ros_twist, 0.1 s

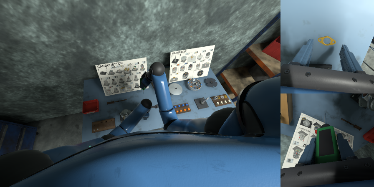R 484 -121 287, 24 21 -95, -65 76 0, 46. L 340 -102 45, -1 1 -100, -99 13 1, 64. Base. Camera 94 -13 930, 45 -9 -89, -20 -98 0

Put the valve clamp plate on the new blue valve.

right_twist: {linear: {x: -0.001, y: -0.002, z: 0.005}, angular: {x: 0.00, y: 0.00, z: 0.00}}
right_gripper: {position: 0.032}
left_twist: {linear: {x: 0.002, y: 0.000, z: -0.005}, angular: {x: 0.00, y: 0.00, z: 0.00}}
left_gripper: {position: 0.064}
cmd_vel: {linear: {x: 0.000, y: 0.000}, angular: {z: 0.00}}
